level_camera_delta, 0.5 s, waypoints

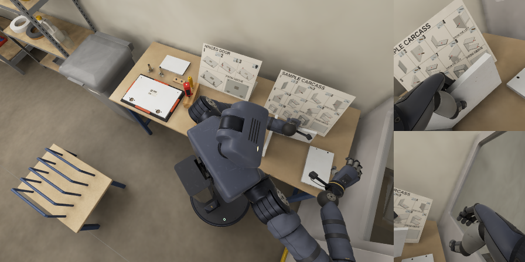R 555 968 227, 36 74 56, 69 -62 37, 49, tips 15 15 124, 21 79 125, 4 79 125, -12 80 121, -28 81 109. L 459 1184 493, 11 99 -4, -56 3 -83, 9, tips 17 -33 124, 22 -59 125, 4 -56 125, -13 -54 121, -28 -54 110. Base. Camera 1282, -10 91 40, 99 11 0

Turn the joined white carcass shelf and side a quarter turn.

R499500500500500500500t500500500m499500500l500500500 L432454532472499442491t505455473i497525487m501514493r501506497l500500500 B500500500
